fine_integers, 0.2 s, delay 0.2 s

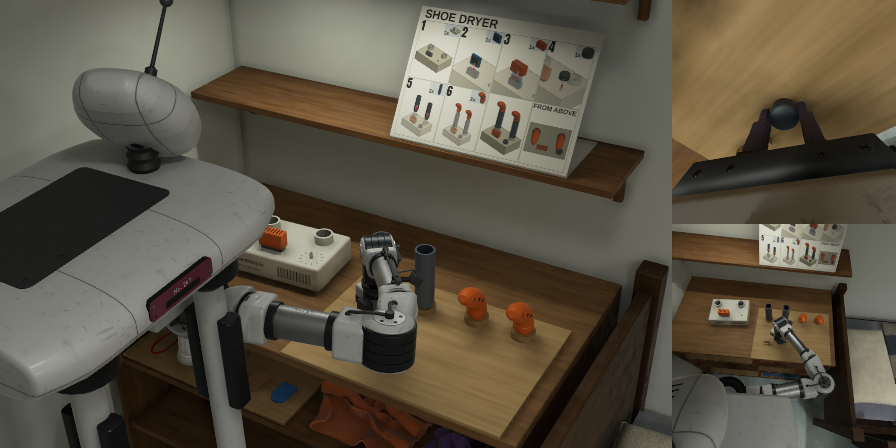R 614 -170 845, 0 -1 -100, -47 -88 0, 37. Base. Camera -778 -937 2064, 73 46 -51, 51 -86 -3
61359,-16978,84453,30436,-7563,35,3658,0,0,0

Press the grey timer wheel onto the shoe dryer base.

61387,-16959,88234,30439,-7555,58,0,-1,-2,0
